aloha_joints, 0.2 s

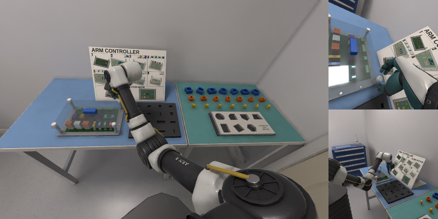R joints 52 -2 85 8 -92 -14, 660 -183 98, 0 0 -100, 95 31 0, 32, tips 15 24 124, 24 70 125, 7 71 125, -10 40 66, -21 39 60. Torso joints 221. Base. Head -36 40. Camera 136 -52 574, 51 -45 -73, -58 -81 9
[0.902, -0.039, 1.479, 0.147, -1.603, -0.249, 0.33, 0.015, 0.024, 0.124, 0.024, 0.070, 0.125, 0.007, 0.071, 0.125, -0.010, 0.040, 0.066, -0.021, 0.039, 0.060, 0.221, 0.000, 0.000, 0.000, -0.627, 0.697]

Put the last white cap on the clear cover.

[0.925, -0.038, 1.488, 0.148, -1.634, -0.244, 0.33, 0.014, 0.023, 0.124, 0.024, 0.070, 0.125, 0.007, 0.071, 0.125, -0.010, 0.040, 0.065, -0.021, 0.039, 0.060, 0.221, 0.000, 0.000, 0.000, -0.626, 0.697]
